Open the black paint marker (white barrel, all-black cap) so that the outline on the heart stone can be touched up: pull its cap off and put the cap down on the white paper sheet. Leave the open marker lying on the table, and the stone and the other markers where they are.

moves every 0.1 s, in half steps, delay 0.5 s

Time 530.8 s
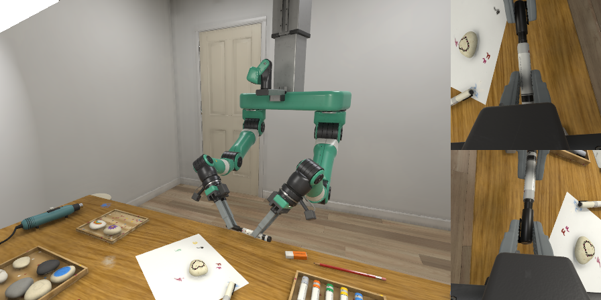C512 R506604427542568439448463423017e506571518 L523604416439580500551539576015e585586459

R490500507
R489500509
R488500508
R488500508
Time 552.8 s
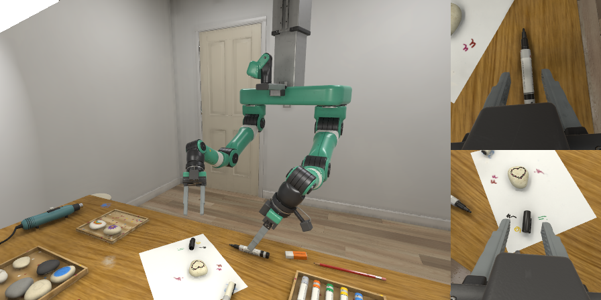C512 R474593431503573432400500496042e502568521 L520607412454587520544503590042e579561451

R500446500e500446500 L500446500e500444500
R500446500e500446500 L500444500e500444500
R500446500e500444500 L500446500e500444500
R500446500e500444500 L500446500e500444500
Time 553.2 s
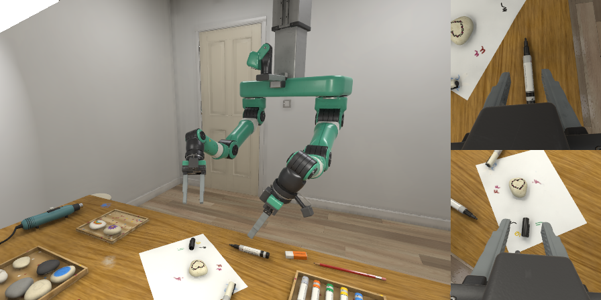C512 R473583431503573432400500496042e502558521 L520597412454587520544503590042e578552450

R500446500e500444500 L500446500e500444500
R500450500e501446501 L500450500e500446500
R500460500e501454501 L500460500e501450501
R500476500 L500476500
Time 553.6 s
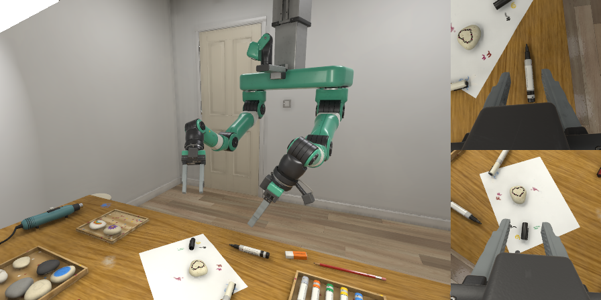C512 R473573431503573432400500496042e502549521 L520588412454587520544503590042e579543450

hold
hold
hold
hold
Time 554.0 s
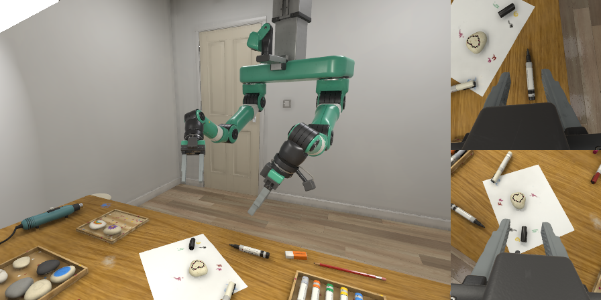C512 R473565431503573432400500496042e502540521 L520579412454587520544503590042e579533451

hold
hold
hold
hold
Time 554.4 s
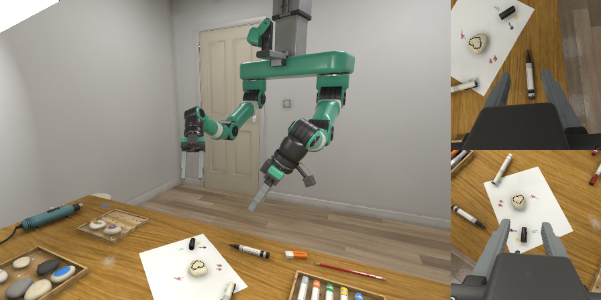C512 R473563431503573432400500496042e502536521 L520578412454587520544503590042e579530451

L500500500
hold
hold
hold
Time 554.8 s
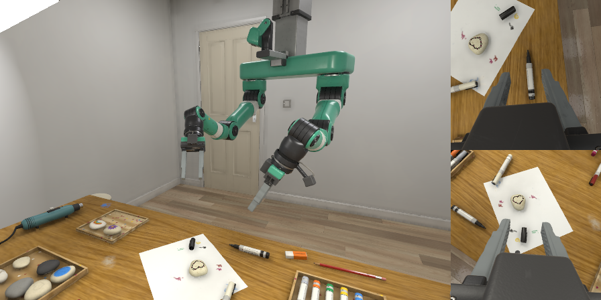C512 R473563431503573432400500496042e502536521 L520578412454587520544503590042e579530451

hold
hold
hold
hold
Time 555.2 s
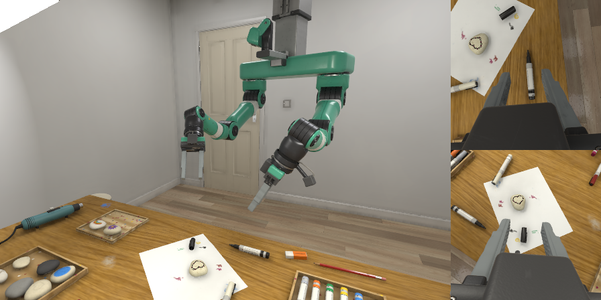C512 R473563431503573432400500496042e502536521 L520578412454587520544503590042e579530451

done
